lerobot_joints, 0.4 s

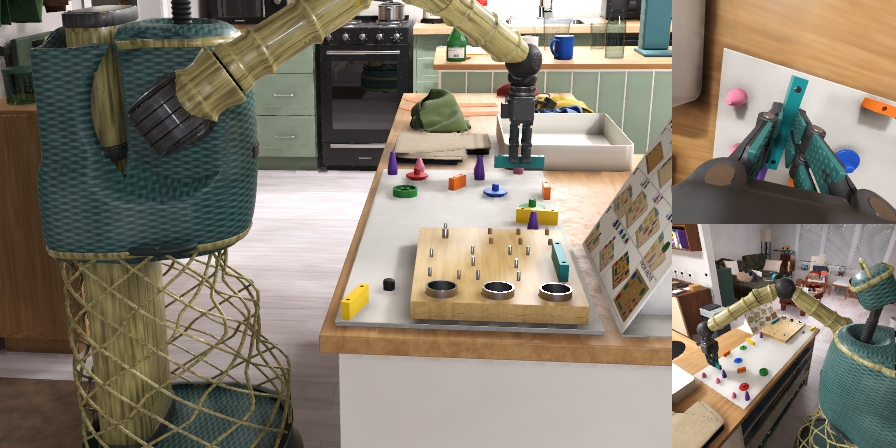R joints 126 -15 34 69 -22 -60 46, 810 225 73, 0 0 -100, -4 -100 0, 14. Torso joints 504. Base. Camera 577 -1916 562, -10 95 -30, 100 10 -2
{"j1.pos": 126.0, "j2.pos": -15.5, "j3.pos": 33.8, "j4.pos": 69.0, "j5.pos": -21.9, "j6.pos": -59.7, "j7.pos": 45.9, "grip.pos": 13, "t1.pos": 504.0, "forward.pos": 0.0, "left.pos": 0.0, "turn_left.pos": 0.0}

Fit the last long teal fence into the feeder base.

{"j1.pos": 127.6, "j2.pos": -13.5, "j3.pos": 33.8, "j4.pos": 72.4, "j5.pos": -22.3, "j6.pos": -58.5, "j7.pos": 48.5, "grip.pos": 0, "t1.pos": 505.3, "forward.pos": 0.0, "left.pos": 0.0, "turn_left.pos": 0.0}
